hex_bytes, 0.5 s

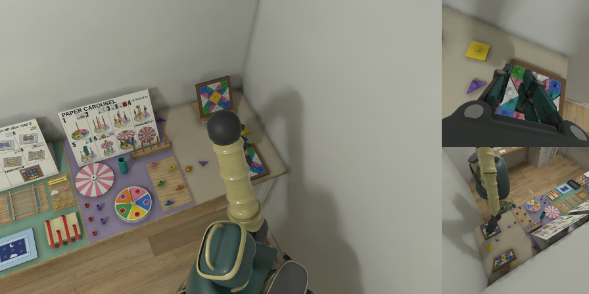R 270 1558 964, 55 79 29, 48 -1 -88, 25. Base. Camera 2452, 8 85 51, 100 -10 0

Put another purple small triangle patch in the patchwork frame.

78F534808B378053F4C7E800800800
